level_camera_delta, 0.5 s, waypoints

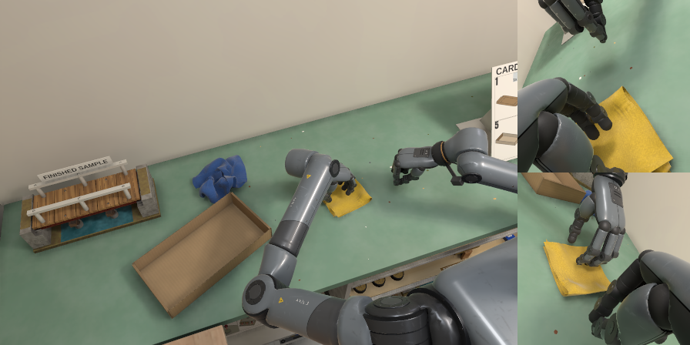R 334 947 725, -16 99 6, -92 -17 36, 0, tips 15 41 123, 24 50 125, 6 45 63, -14 43 56. L 165 989 717, 5 100 2, -88 5 -46, 44, tips 17 -17 124, 26 -77 124, 6 -77 124, -15 -77 121. Camera 1027, -5 77 63, 100 7 0

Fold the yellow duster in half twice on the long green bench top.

R508497502500503500500t502506498i499492497m500500500r500500500 L507509503498500505501t500500500i500500500r500500500
